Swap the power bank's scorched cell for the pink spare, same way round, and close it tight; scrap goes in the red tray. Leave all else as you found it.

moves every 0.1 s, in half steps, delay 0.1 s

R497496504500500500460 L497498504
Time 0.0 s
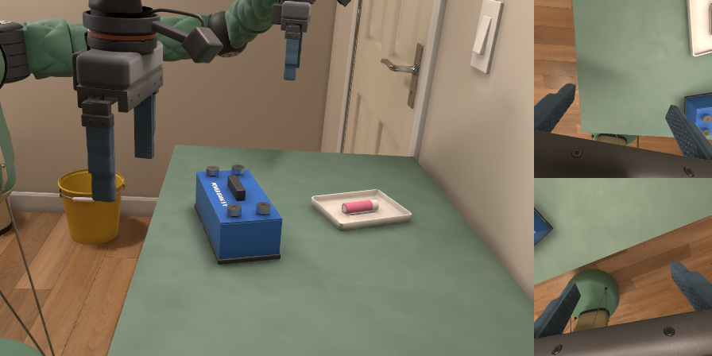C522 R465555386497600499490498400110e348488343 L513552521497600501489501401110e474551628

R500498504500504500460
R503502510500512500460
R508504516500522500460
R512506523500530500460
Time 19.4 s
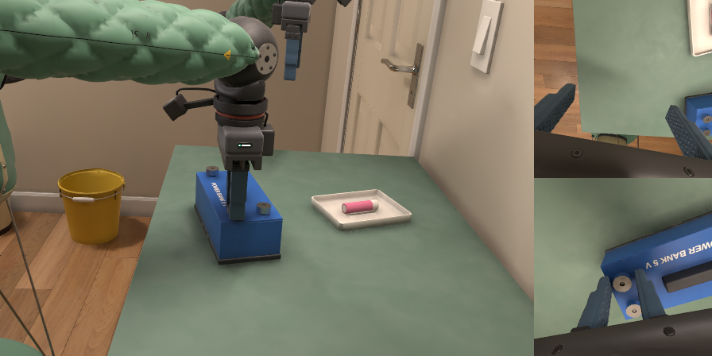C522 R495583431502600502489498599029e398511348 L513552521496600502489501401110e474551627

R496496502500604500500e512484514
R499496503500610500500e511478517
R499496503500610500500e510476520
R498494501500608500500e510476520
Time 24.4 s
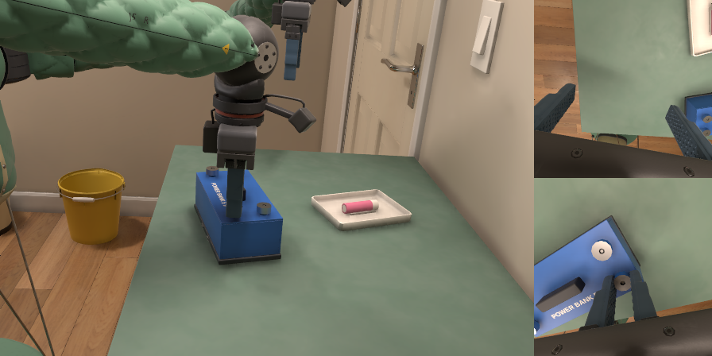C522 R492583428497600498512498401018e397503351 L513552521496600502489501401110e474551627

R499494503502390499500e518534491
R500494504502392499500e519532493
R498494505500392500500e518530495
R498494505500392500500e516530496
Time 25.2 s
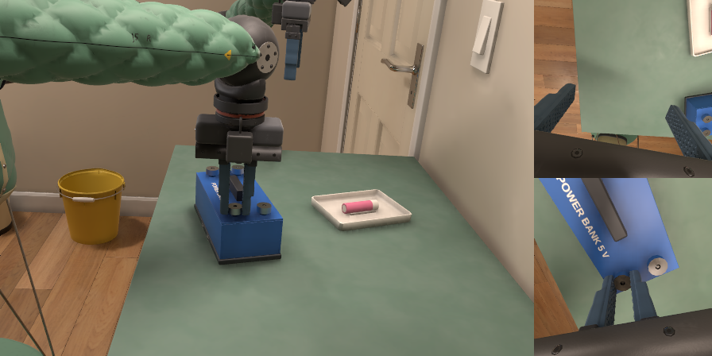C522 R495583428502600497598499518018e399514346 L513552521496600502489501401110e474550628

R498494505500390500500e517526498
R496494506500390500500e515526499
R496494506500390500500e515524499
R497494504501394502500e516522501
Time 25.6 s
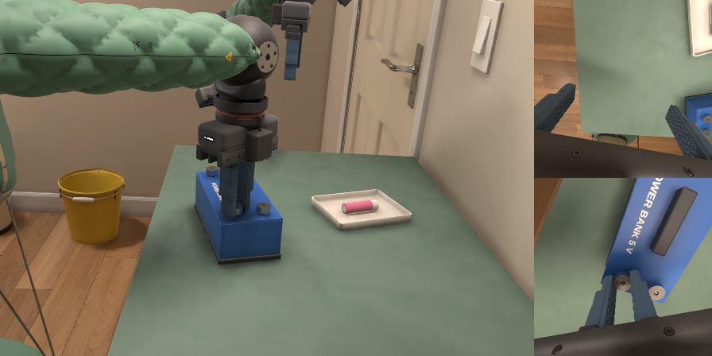C522 R496583430503600500553499585018e400519345 L513552521496600502489501401110e474551628

R497494504501394502500e514518502
R497494504500408500500e510498506
R497494504500432500500e506474513
R497494504500462500500e507474514
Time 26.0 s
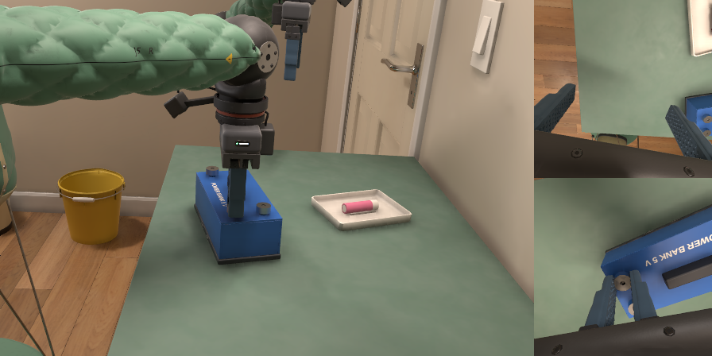C522 R495583431502600502481499598018e400521345 L513552521496600502489501401110e474551628

Re509490509
hold
hold
R497494504500500500515e511494508
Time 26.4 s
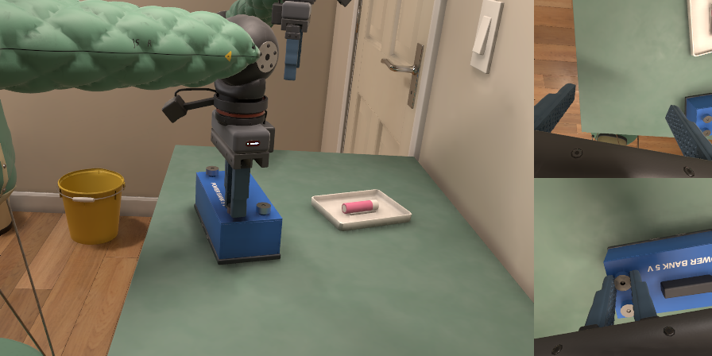C522 R495583432502600502465499593018e399517346 L513552521496600502489501401110e474551627

R497496504500500500511e510486511
Re509484513
R499498503500504500500e508486512
R500500500500522500500e510488511
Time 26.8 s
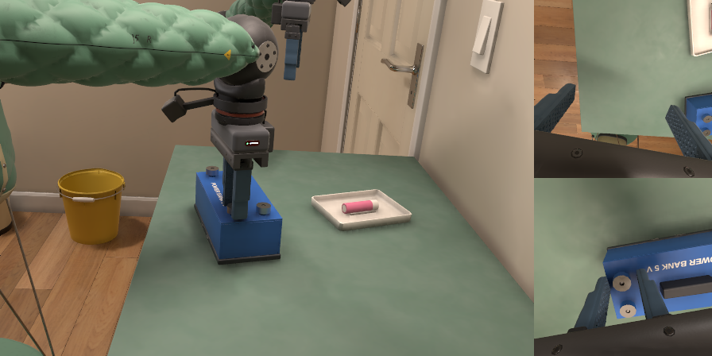C522 R495583432502600502464499593033e399514347 L513552521496600502489501401110e474551628

R498498501500546500500e512490510
R496498502500576500500e510488511
R497496504500598500500e510482515
R499496503500608500500e509478518
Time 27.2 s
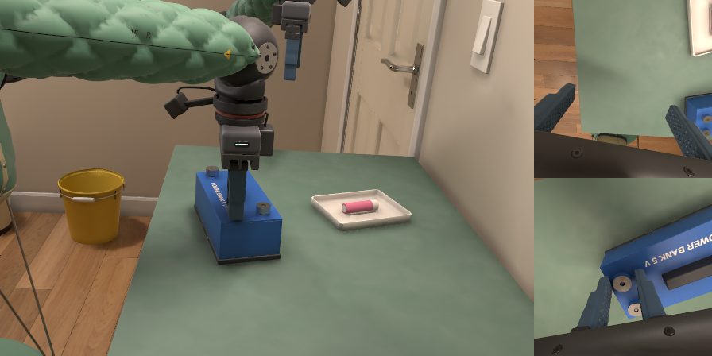C522 R495583431502600502497498600029e398511348 L513552521496600502489501401110e474551627

R498496501500606500500e508476516
R498498501500608500500e508476516
R496496502500606500500e509476518
R496496502500608500500e511474521
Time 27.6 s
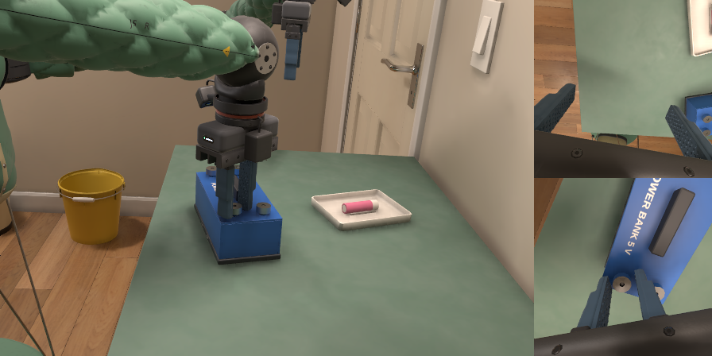C522 R496583430503600500571498571029e397505350 L513552521496600502489501401110e474551627

R499494503498608501500e512472523
R499496503498606501500e514488515
R499496503500600500500e513492513
R498498501500602500500e512480519
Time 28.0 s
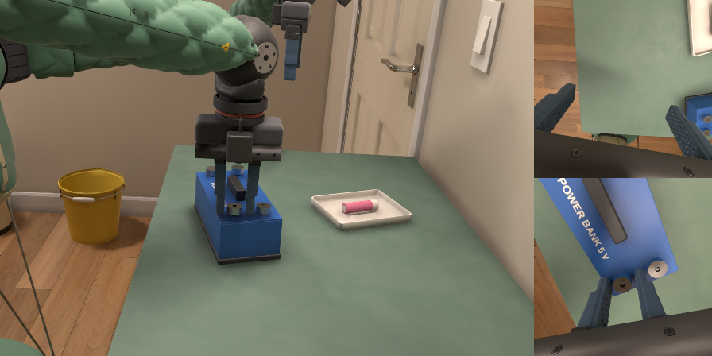C522 R495583428502600498600498499029e397499353 L513552521496600502489501401110e474551627

R496496502500604500500e511470526
R497496504500608500500e510466529
R497496504500608500500e512466532
R498496501498606501500e513464534
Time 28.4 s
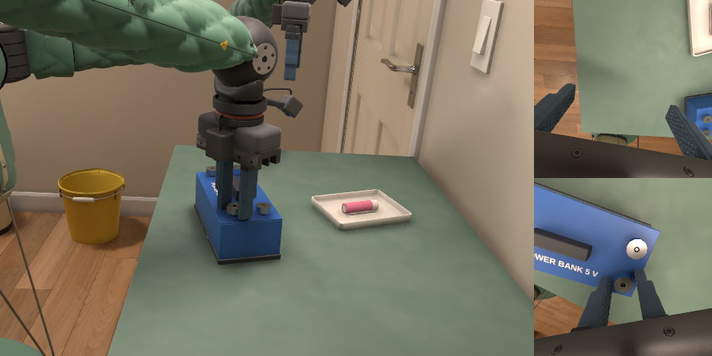C522 R493584428499600498569499428029e396493357 L513552521496600502489501401110e474551627

R498496501500610500500e512462537
R498496501500608500500e511462539
R498494501500608500500e513460543
R499494503500610500500e514456549
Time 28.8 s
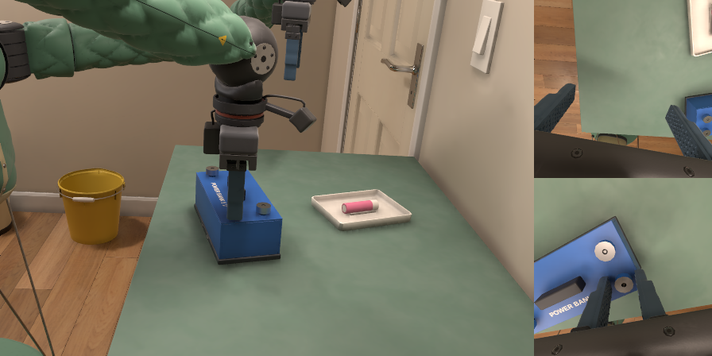C522 R492584428497600499497499400029e394483363 L513552521496600502489501401110e474551627

R497496504500608500500e515456553
R499496503498606501500e517456556
R498496501498610501500e518462554
R498496501499610498500e516482532
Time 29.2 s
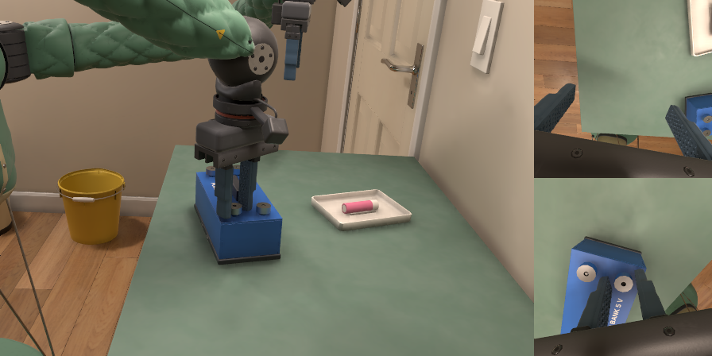C522 R491583430497600501425498434029e394472374 L513552521496600502489501401110e474551627

R498498501499608498500e517502512
R498496501500610500500e518508504
R498498501500606500500e519510502
R498496501500588500500e518518491
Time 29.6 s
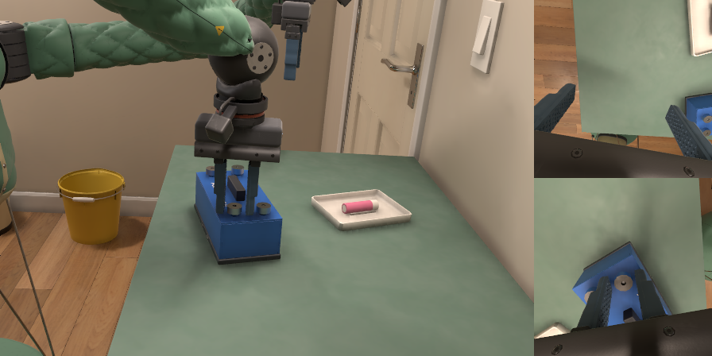C522 R492583432498600503401498511029e394469377 L513552521496600502489501401110e474551627

R496496502500566500500e519528479
R498496501500540500500e518526482
Re518518495
hold
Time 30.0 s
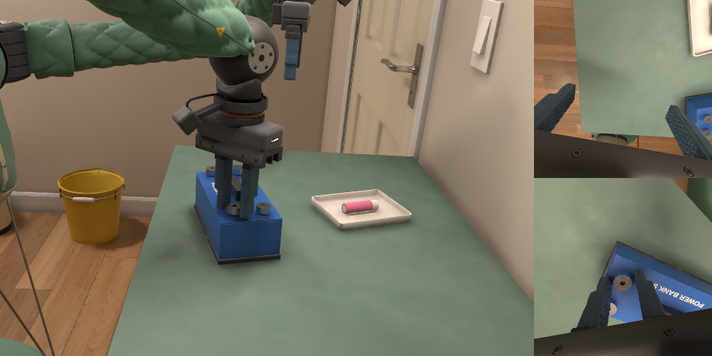C522 R493583432500600503418498558029e394472374 L513552521496600502489501401110e474551627

R497496504499500498480
hold
hold
R498498501
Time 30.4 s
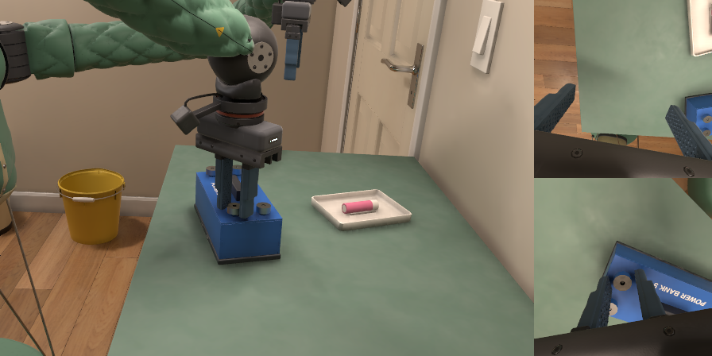C522 R493583432500600503419499559029e393472374 L513552521496600502489501401110e474551627

hold
hold
hold
hold
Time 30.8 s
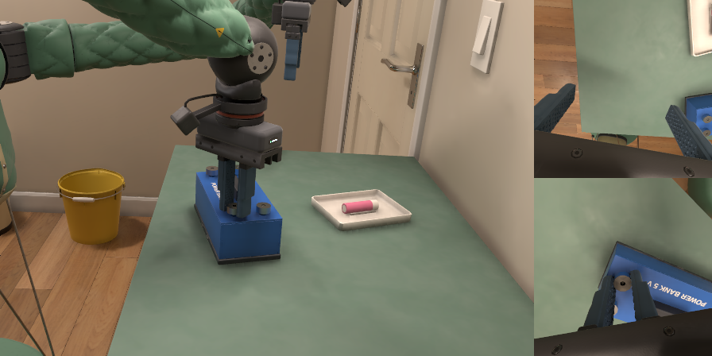C522 R493583432500600503419498559019e393472374 L513552521496600502489501401110e474551627

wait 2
R498496501500478500500e521544467
R499496503500450500500e524584432
R498496501501424502500e524596427
R498496501503406501500e521576449
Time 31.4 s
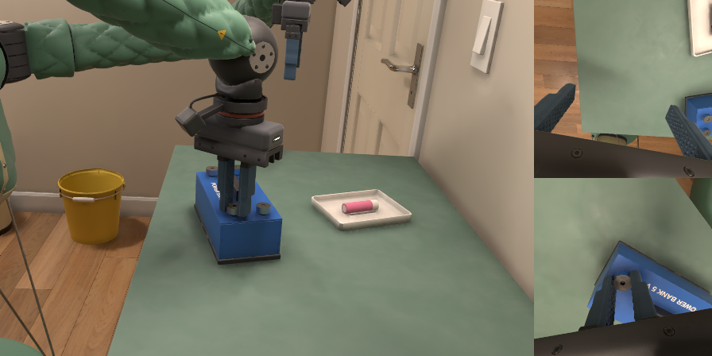C522 R493583432500600502410499543019e394479367 L513552522496600501489501401110e474551627

R499498503502394499500e520560465
R499498503500390500500e521550474
R499498503500392500500e521546478
R501498502502394499500e520544481
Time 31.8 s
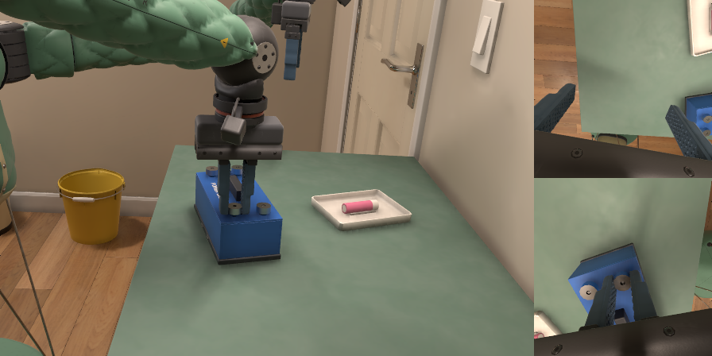C522 R491583431497600502405498470018e396492357 L513552521496600502489501401110e474551627

R501498502502396499500e520540486
R501496502500398500500e516530492
R501496502500398500500e516522496
R499496503502396499500
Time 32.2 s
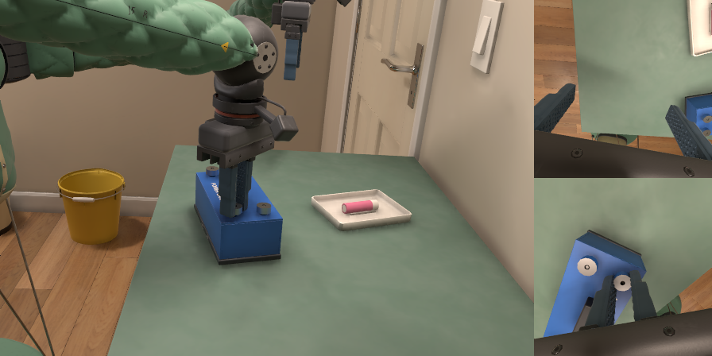C522 R491583429496600499453498412018e396499353 L513552521496600502489501401110e474551627

R499496503501392497500
R499496503501392497500
R499496503500392500500e520536490
R500496504500392500500e521536492
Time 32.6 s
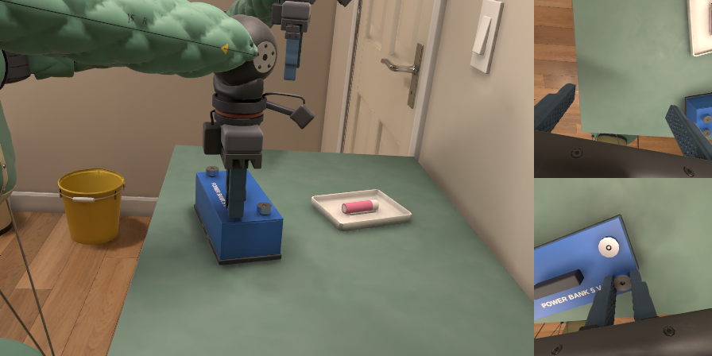C522 R492583428499600497540498408018e397506350 L513552521496600502489501401110e474551627

R500496504500394500500e520532495
R500496504500392500500e518530495
R498496505502394499500e518530495
R498496505502394499500e516528496
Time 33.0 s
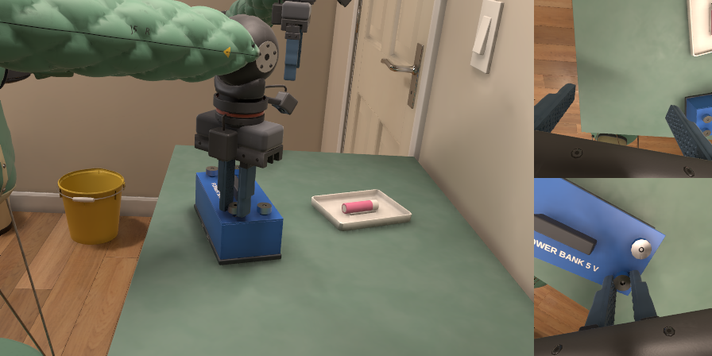C522 R494583427500600496590498456018e398510348 L513552521496600502489501401110e474551627

R496496506500394500500e517528498
R496496506500392500500e517528498
R496496506503392501500e517526498
R496496506503390501500e517524498
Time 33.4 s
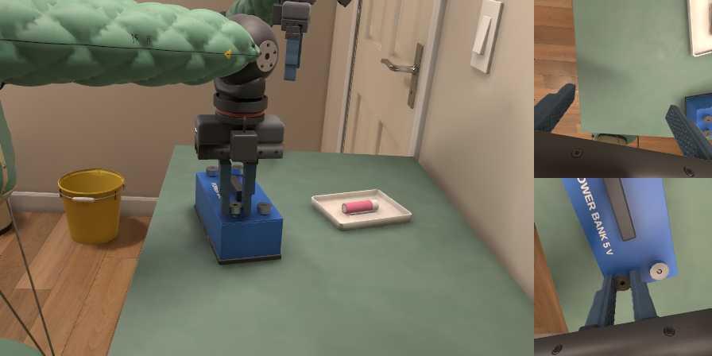C522 R496583428503600497594498533018e399515346 L513552521496600502489501401110e474551628

R495496507500392500500e517524498
R495496507500392500500e516526501
R496496506501392502500e513504507
R496496506501398502500e510490511
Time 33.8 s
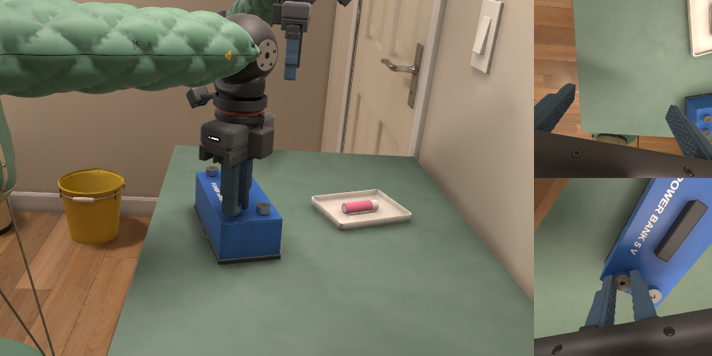C522 R496583430503600500540499592018e400519345 L513552521496600502489501401110e474551628

R496494506500412500500e508480512
R497496504500430500500e505470515
R497496504501458502500e507472514
R497496504501484502500e510488511
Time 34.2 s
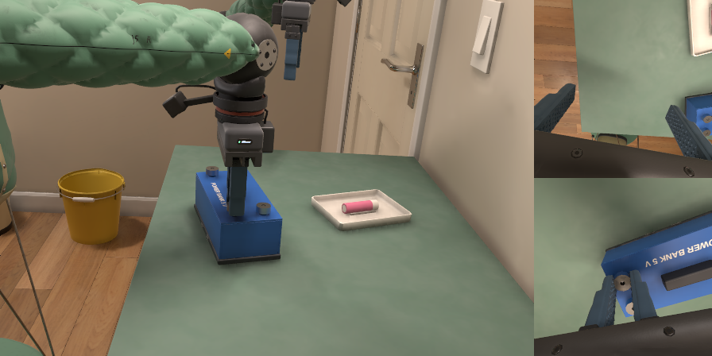C522 R495583432502600502476499597018e399514346 L513552521496600502489501401110e474551628

hold
hold
R496494502
R496490502
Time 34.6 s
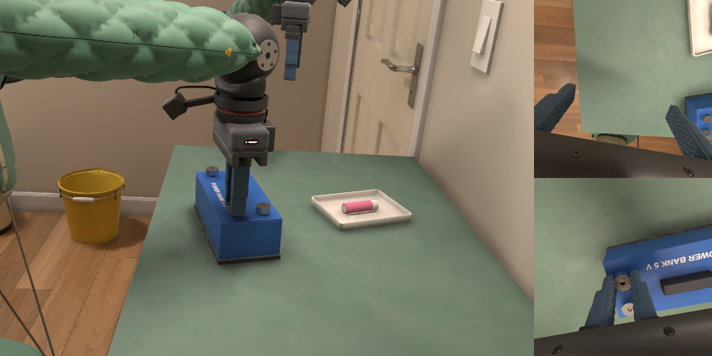C522 R495583432501600502469498595018e399512347 L513552521496600502489501401110e474551627

R496484502
R499480503
R499478503
R499480503
